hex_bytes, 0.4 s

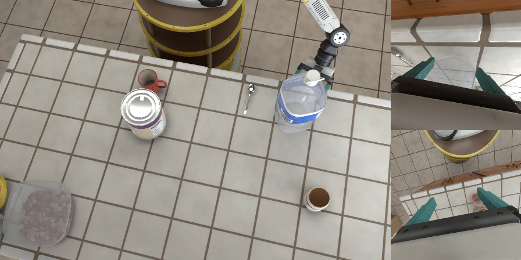R -348 1050 945, 0 100 0, 97 0 -23, 110. L 360 1421 643, -35 74 -57, 85 0 -53, 110. Camera 1470, -5 94 33, 100 6 0

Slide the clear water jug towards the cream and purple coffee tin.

80B8037FD8008007FF00072A7F590E81A802813000
